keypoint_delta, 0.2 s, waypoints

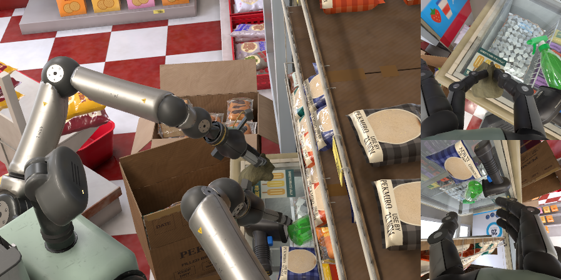R -20 1101 1127, 23 79 57, -93 0 37, 72, tips 0 -72 145, 23 17 147, 0 18 147, -23 17 147. L -2 1168 1403, 61 75 25, 39 0 -92, 5, tips 0 12 146, 23 -105 127, 0 -11 144, -23 -103 129. Camera 2109, -7 61 79, 99 11 0

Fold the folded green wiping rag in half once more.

R500500500504500498495500502t500500500i500500500m500500500r500500500 L506503499497502499501503490t500497499i500499499m500503499r500500500
